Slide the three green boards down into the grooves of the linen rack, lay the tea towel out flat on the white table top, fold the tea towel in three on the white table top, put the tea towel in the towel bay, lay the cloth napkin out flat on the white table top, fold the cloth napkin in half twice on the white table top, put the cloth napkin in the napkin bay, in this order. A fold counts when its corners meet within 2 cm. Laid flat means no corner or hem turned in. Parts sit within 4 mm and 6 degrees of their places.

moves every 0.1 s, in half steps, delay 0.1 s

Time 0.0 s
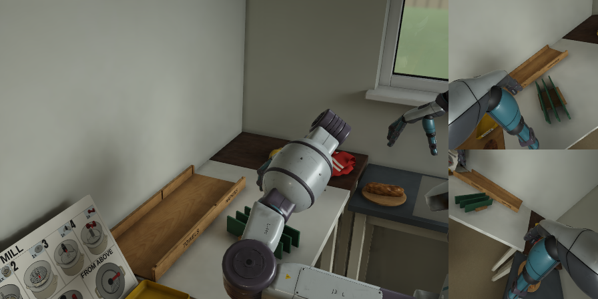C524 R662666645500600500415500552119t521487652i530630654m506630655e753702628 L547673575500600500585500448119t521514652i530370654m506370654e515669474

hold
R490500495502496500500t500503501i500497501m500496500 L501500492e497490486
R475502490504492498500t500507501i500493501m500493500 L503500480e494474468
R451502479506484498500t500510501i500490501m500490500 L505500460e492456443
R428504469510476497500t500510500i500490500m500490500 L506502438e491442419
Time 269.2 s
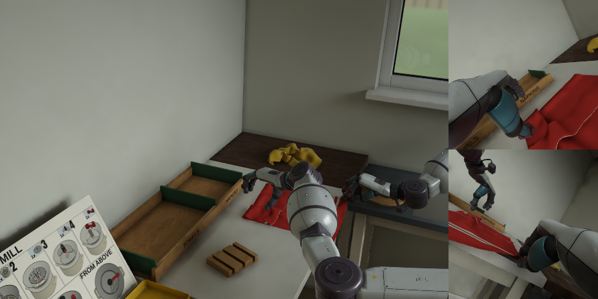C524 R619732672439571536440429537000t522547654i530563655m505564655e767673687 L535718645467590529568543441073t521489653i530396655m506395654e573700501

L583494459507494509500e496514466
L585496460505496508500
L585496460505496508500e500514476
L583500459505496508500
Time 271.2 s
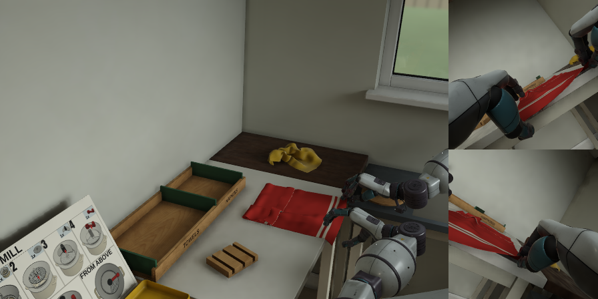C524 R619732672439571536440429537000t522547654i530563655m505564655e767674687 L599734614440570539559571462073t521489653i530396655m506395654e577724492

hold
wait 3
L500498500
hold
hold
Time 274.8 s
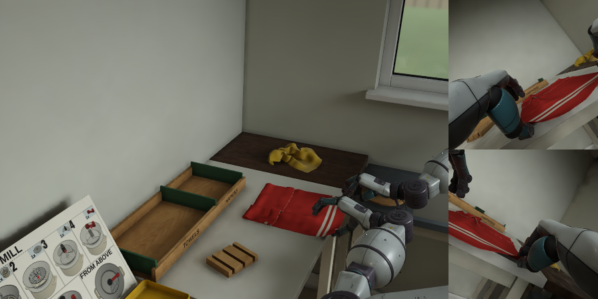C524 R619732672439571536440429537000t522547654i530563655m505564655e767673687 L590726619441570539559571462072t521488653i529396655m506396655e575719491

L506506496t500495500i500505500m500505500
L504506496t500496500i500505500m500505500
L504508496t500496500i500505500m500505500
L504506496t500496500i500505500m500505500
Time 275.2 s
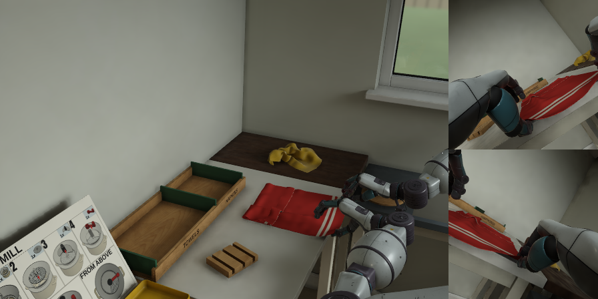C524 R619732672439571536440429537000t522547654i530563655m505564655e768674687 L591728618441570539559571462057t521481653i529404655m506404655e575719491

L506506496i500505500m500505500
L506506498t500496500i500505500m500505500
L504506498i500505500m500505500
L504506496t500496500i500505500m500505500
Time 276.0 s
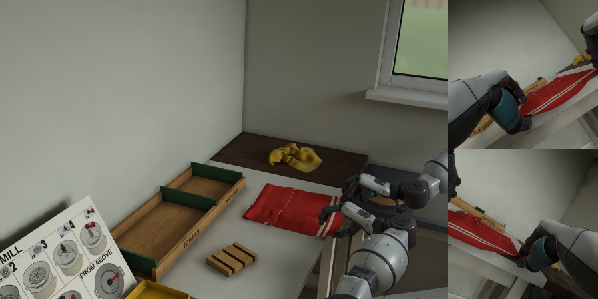C524 R619732672439571536440429537000t522547654i530563655m505564655e768674687 L593730617441570539559571462035t522472653i529417655m506416655e575721490

L504506496t500496500i501505500m500505500
L504506496t500496500i501505500m500505500
L504506496t500496500i500505500m500505500
Lt500496500i500505500m500505500
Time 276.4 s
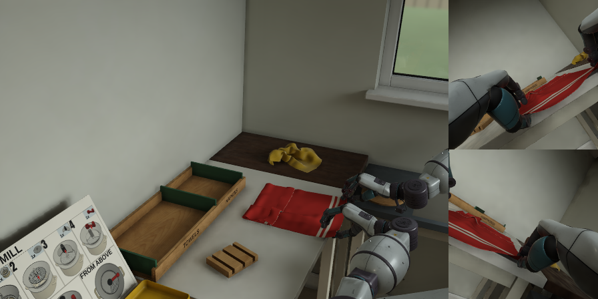C524 R619732672439571536440429537000t522547654i530563655m505564655e768674687 L593731616441570539559571462026t522468653i530423655m506422655e576722490

L502502500t500496500i500506500m500505500
Lt499495500i500506500m500505500
Lt499495500i500506500m500505500
Lt500495500i500506500m500505500
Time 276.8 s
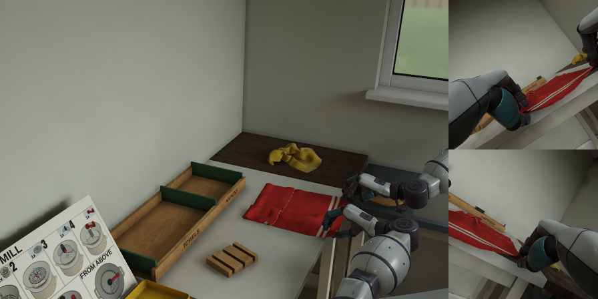C524 R619732672439571536440429537000t522547654i530563655m505564655e768674687 L594731616441570539559571462012t521463653i530430655m506429655e576722490

Lt500495500i500506500m500506500
Lt500495500i500507499m500506500
Lt500495500m500506500
Lt500495500
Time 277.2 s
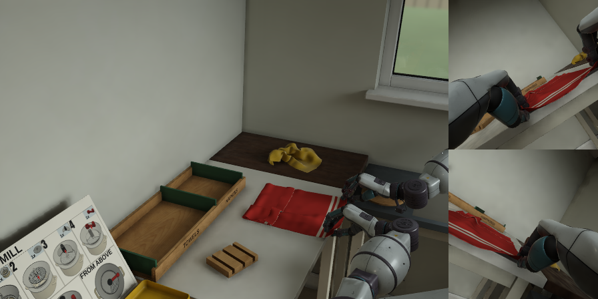C524 R619732672439571536440429537000t522547654i530563655m505564655e768674687 L594731616441570539559571462000t521457653i530437655m506436655e576722490

Lt500494500
Lt500495499
Lt501492498i499506498m500503498
Lt502487496i499509497m500505497
R500498500 Lt502483494i499512495m501506496
R500490498 L500490500500502500500m501506497
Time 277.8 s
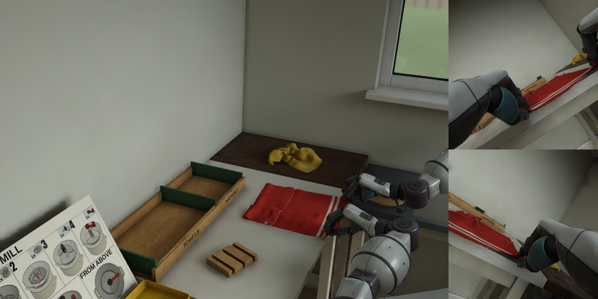C524 R619732672439571536440429537000t522547654i530563655m505564655e768674687 L594731616441570539559571462000t521455654i530438655m505439655e576722490

R500478498 L500478498e494480496
R502458494500498500500 L498458494500504500500i499511496
R505440492 L499442490500508500500
R505430490500498500500 L497430488500508500500e485458479
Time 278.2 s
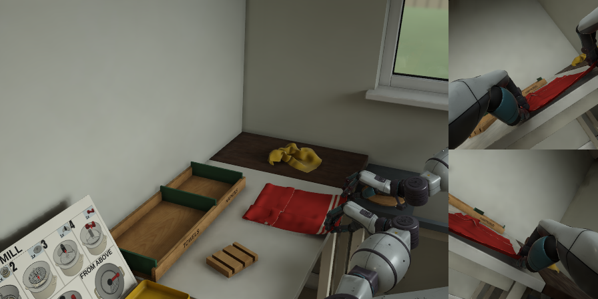C524 R619728672439571536440429536000t522547654i530563655m505564655e769673687 L594727616441570540558571461000t520455653i530438655m506439655e575719489

R503424488500498500500 L497422486500508500500
R501422488 L497420486e485450487
R501422486500498498500 L497422484498502498500
R499422482498500498500 L497422482e490452493
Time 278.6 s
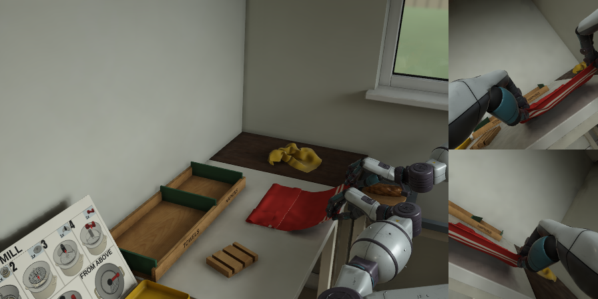C524 R620711669439571535439429536000t522547654i530563655m505564655e775672685 L593710613443571543556571458000t520455654i530439654m506439655e572708485

R499422480498500498500 L497424480498500498500
R497422478e494474498 L497424478e491452491
R497424478500500498500 L497426478498500498500
R497424478498500498500 L497422480498500498500e492450493
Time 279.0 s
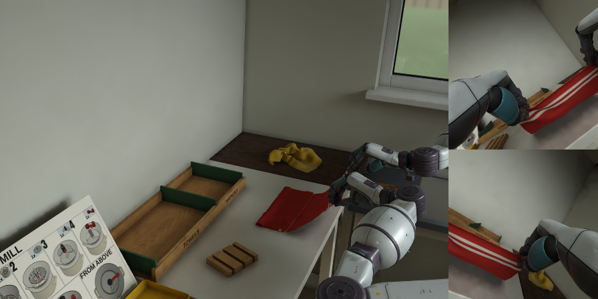C524 R620697665440572535438431536000t522547654i530563655m505564655e775667685 L593697609444572542557570457000t520455654i530439654m506439655e571701484

R497422478498500498500 L499422480498500498500
R499422478 L501424478498500498500e496452494
R497422478500500498500 L501424478
R497422482 L499424480498500498500e498450496
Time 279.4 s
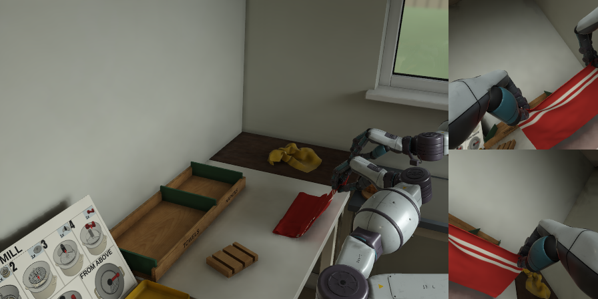C524 R619682661441573534437432537000t522547654i530563655m505564655e773660684 L593682605446573541558568456000t520455654i530439654m506439655e569692483

R499424482498500496500 L499424480
R501422484 L499420482498500498500e500448498
R501420484498500498500 L501420484498500498500
R503420488498500498500 L501420486498500498500
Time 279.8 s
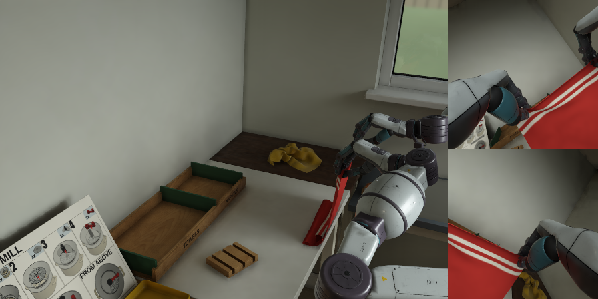C524 R619664657442575533435433537000t522547654i530563655m505564655e771649681 L593664600447574541559567455000t520455654i530439654m506439655e569679482

R503420488498500496500e493458487 L501422488496500498500e504448506
R503420488498500496500 L501422488
R501422488498500496500 L503420488498500496500
R503422490498500498500 L503422488498500496500e508448507
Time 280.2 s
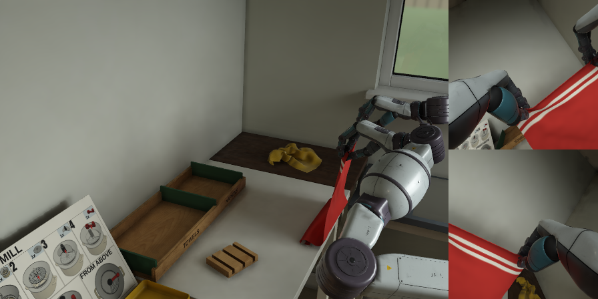C524 R620650654444576532434435538000t522547654i530563655m505564655e771642679 L593650598448576539560565454000t520455654i530439654m506439655e570672483

R501424490498500498500 L501422488
R503428492498500498500 L503428490498500498500
R503436492 L503438492498500498500
R502452494498500498500 L502452494498500498500e510460499
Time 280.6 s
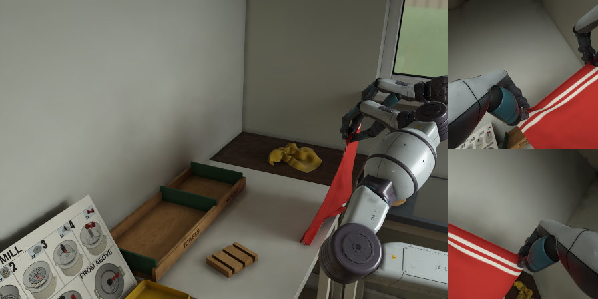C524 R620633652446578531432437539000t522547654i530563655m505564655e770632675 L594633596450578538562563453000t520455654i530439654m506439655e572660485

R502466496e494482494 L500466496e509460489
R500480498 L500480498
hold
hold
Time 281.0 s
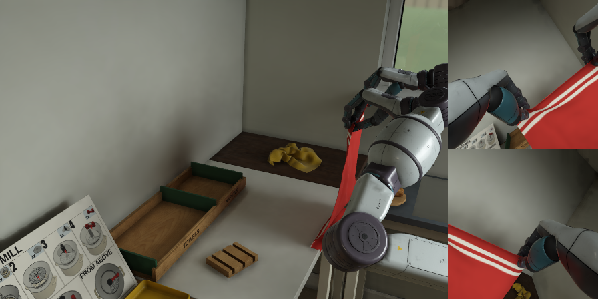C524 R621627651446579530432438539000t522547654i530563655m505564655e769630674 L594627595451578538562562453000t520455654i530439654m506439655e573655484

L500500500
hold
hold
hold
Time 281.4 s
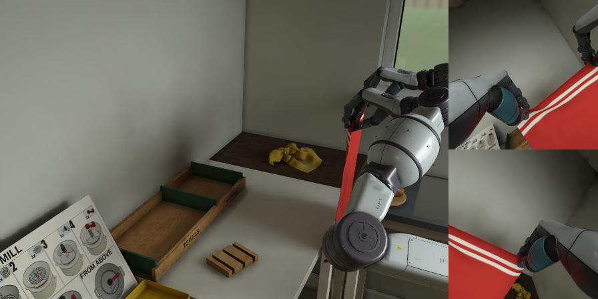C524 R620627651446579530432438539000t522547654i530563655m505564655e769630674 L594627595451578538562562452000t520455654i530439654m506439655e573655484

R502498500
hold
L500500498
hold
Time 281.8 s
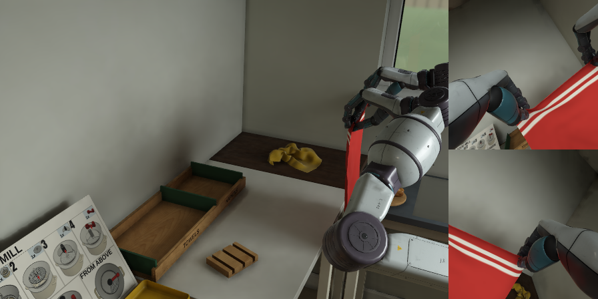C524 R621627651446579530432438539000t522547654i530563655m505564655e769630674 L594627595451578538562562452000t520455654i530439654m506439655e573655484

hold
hold
hold
hold
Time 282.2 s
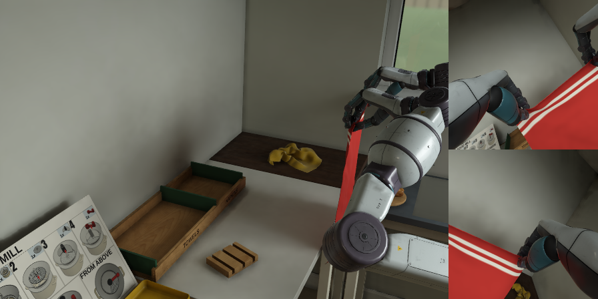C524 R621627651446579530432438539000t522547654i530563655m505564655e769630674 L594627595451578538562562453000t520455654i530439654m506439655e573655484

hold
hold
hold
hold
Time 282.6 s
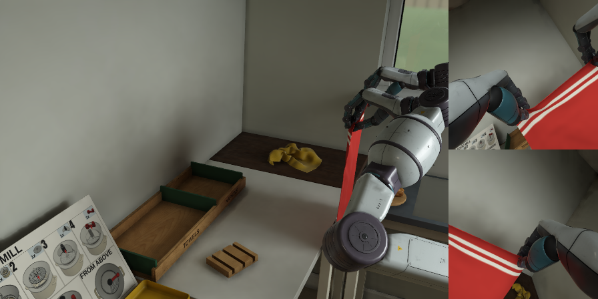C524 R621627651446579530432438539000t522547654i530563655m505564655e769630674 L594627595451578538562562453000t520455654i530439654m506439655e573655484

hold
hold
hold
hold
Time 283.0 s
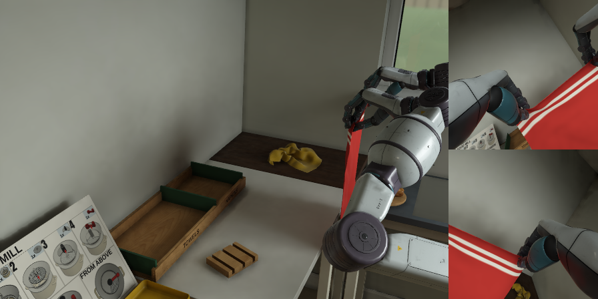C524 R621627651446579530432438539000t522547654i530563655m505564655e769630674 L594627595451578538562562453000t520455654i530439654m506439655e573655484

hold
hold
hold
hold
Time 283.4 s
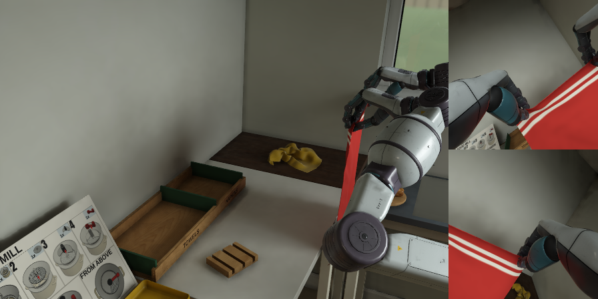C524 R621627651446579530432438539000t522547654i530563655m505564655e769630674 L594627595451578538562562453000t520455654i530439654m506439655e573655484

hold
hold
hold
hold
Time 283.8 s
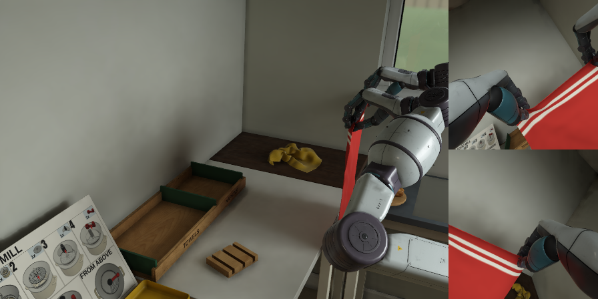C524 R621627651446579530432438539000t522547654i530563655m505564655e769630674 L594627595451578538562562453000t520455654i530439654m506439655e573655484

hold
hold
hold
hold
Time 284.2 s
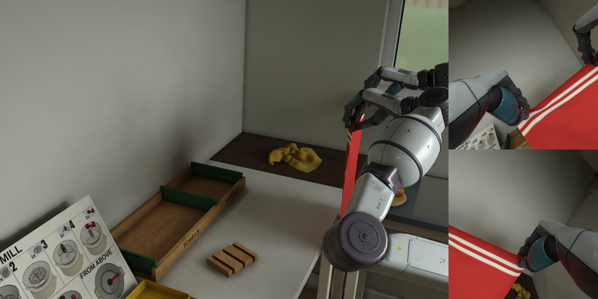C524 R621627651446579530432438539000t522547654i530563655m505564655e769630674 L594627595451578538562562453000t520455654i530439654m506439655e573655484

hold
hold
hold
hold
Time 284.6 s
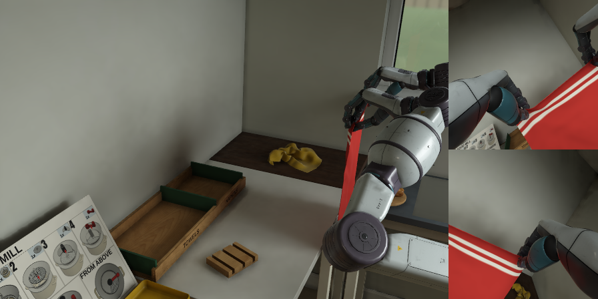C524 R621627651446579530432438539000t522547654i530563655m505564655e769630674 L594627595451578538562562453000t520455654i530439654m506439655e573655484

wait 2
R492504503 L492504505
R481510509 L483510509
R467518516 L469518516
R459522519 L457522519e495518492
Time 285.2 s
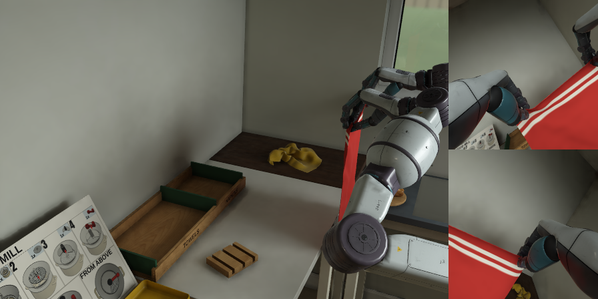C524 R619628652446579530432438539000t522547654i530563655m505564655e768629674 L593628596451578538562562453000t520455654i530439654m506439655e572656484

R450524523 L450524525
R450524527 L450522525500500500500
R448524527 L450524525
R448524527e460496503 L448524525
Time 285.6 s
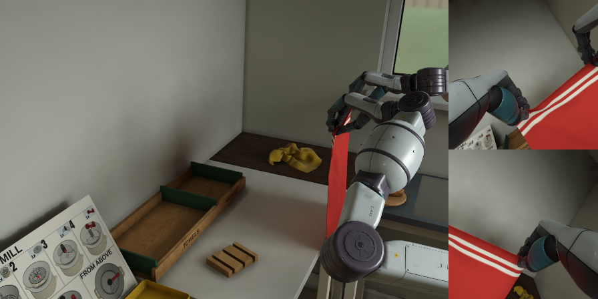C524 R607633657447579530432439540000t522547654i530563655m505564655e761627675 L581633601451579537563561452000t520455654i530439654m506439655e571662482

R448526525 L446526524e495528492
R450530523 L446530522
R452530523500500500500 L450532523
R454534523 L452534521e496526494
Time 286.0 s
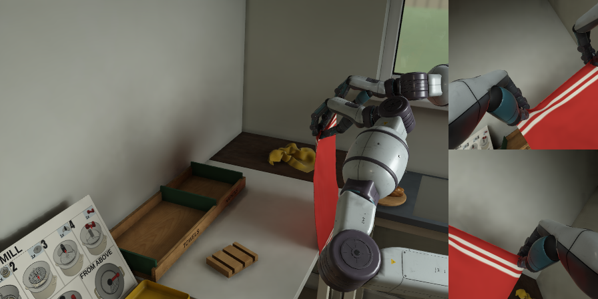C524 R598638662447579530432439540000t522547654i530563655m505564655e755626675 L572638606451579537563561452000t520455654i530439654m506439655e570666482

R454534523 L454534521500500500500
R456536523 L454536521
R456538521 L456538523
R456542521500500500500 L458542521
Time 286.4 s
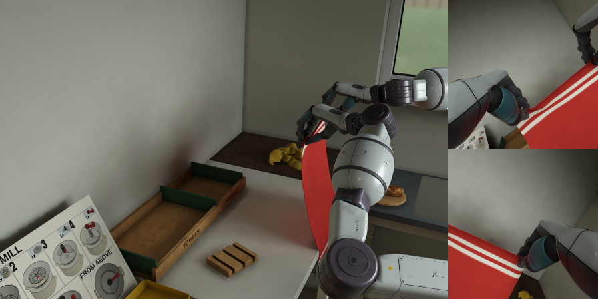C524 R588646666447579530431439540000t521547654i530563655m505564655e745626676 L562647610451579537563561452000t520455654i530439654m506439655e570674481

R458544521 L459542519e498526496
R461544519 L461542519500500500500
R463544520 L461544517
R463546520500500500500 L463546518
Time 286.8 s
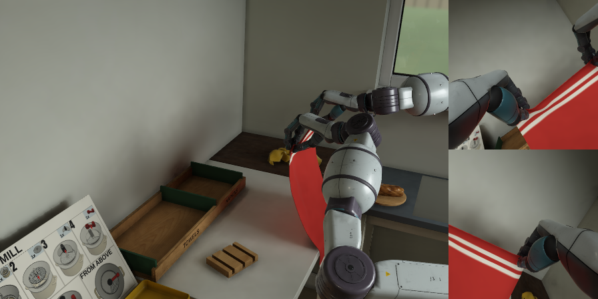C524 R580654670447580530431439540000t521547654i530563655m505564655e740627677 L554654614451579536563561452000t520455654i530439654m506439655e569677481

R465548520 L465548518
R465548516 L465548516500500500500e500526496
R471544514e469520508 L469544514
R477538512500500500500 L475536510
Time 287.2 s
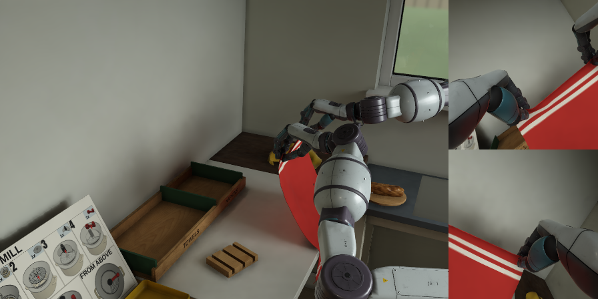C524 R573664673448580530431440540000t521547654i530563655m505564655e733629678 L547664617452580536563560452000t520455654i530439654m506439655e569684481

R483530509 L483530507
R488516505 L488520505
R494510502 L494510502
hold
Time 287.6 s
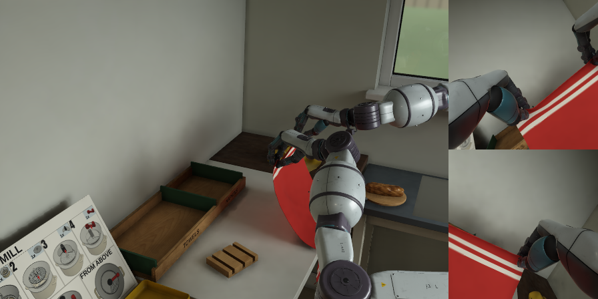C524 R570669675448580530431440540000t521547654i530563655m505564655e728632678 L543669619452580536563561452000t520455654i530439654m506439655e569688481

hold
hold
hold
hold
hold
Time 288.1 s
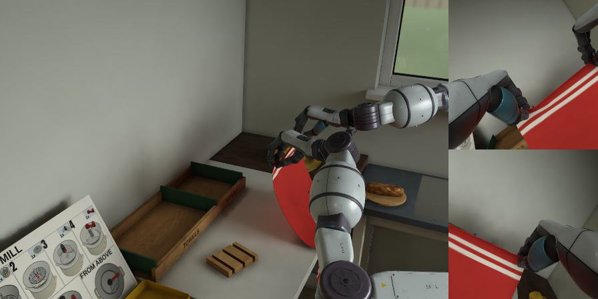C524 R570669675448580530431440540000t521547654i530563655m505564655e728632679 L543669619451579536563561452000t520455654i530439654m506439655e569688481

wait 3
L498500500
R494502504 L492502503
R483506509 L483506507500500498500e500498502
R471512514 L473512514
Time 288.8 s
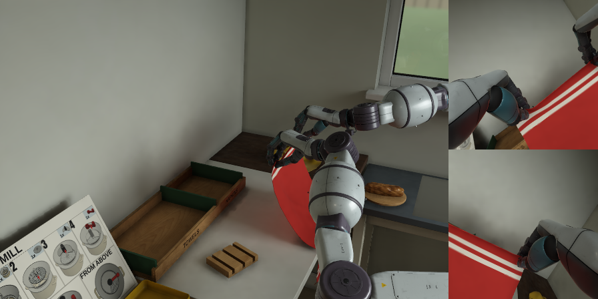C524 R568670676448580530431440540000t521547654i530563655m505564655e727632678 L542670619452580536564560452000t520455654i530439654m506439655e569688481

R461518519 L463516518
R456520521 L456520521
R454520523 L452522523e501506512
R454520521500500500500 L452520523500500500500
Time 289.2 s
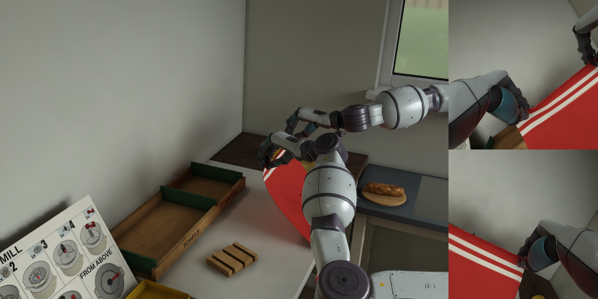C524 R561673679448580530431440540000t521547654i530563655m505564655e721632678 L535673623452580536564560452000t520455654i530439654m506439655e569689483

R454520523 L454520523
R452520523 L454520521
R452518525500500500500 L452522523500500500500
R452518523 L450518523e503502516
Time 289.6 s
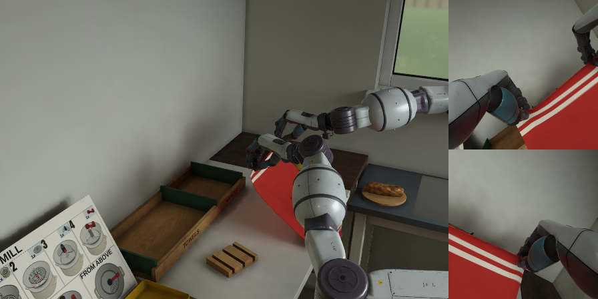C524 R551677683448580530430440540000t521547654i530563655m505564655e712633676 L526677627453580536564560452000t520455654i530439654m506439655e570691486

R454516523500500500500 L452518521500500500500
R459514519 L459514517
R465514518500500500500 L465516516
R473512514 L471512512
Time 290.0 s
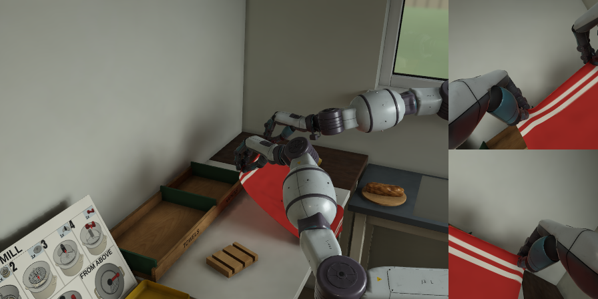C524 R542680688449581529430441540000t521547654i530563655m505564655e703635674 L516681631453581535564559451000t520455654i530439654m506439655e570691490

R481508509 L481508509
R492502503 L492504503500500500500
hold
L500498500
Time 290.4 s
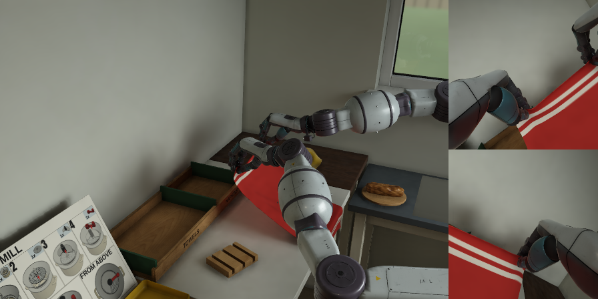C524 R539682689449581529430441540000t521547654i530563655m505564655e699636673 L513682633453581536565559451000t520455654i530439654m506439655e570692492

hold
hold
hold
hold
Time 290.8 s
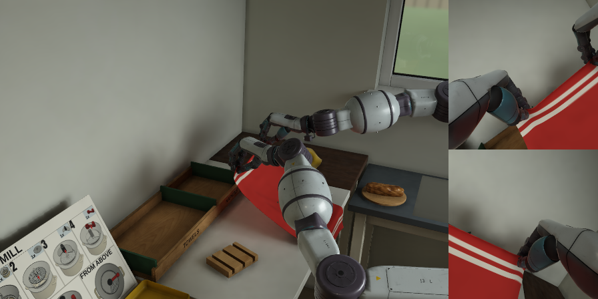C524 R539682689449581529430441540000t521547654i530563655m505564655e699636674 L513682633453581536565559451000t520455654i530439654m506439655e570692492

hold
hold
hold
hold
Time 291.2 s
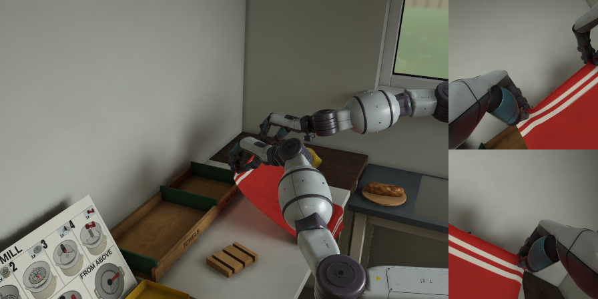C524 R539682689449581529430441540000t521547654i530563655m505564655e699636674 L513682633453581536564559451000t520455654i530439654m506439655e570692492

hold
hold
hold
hold
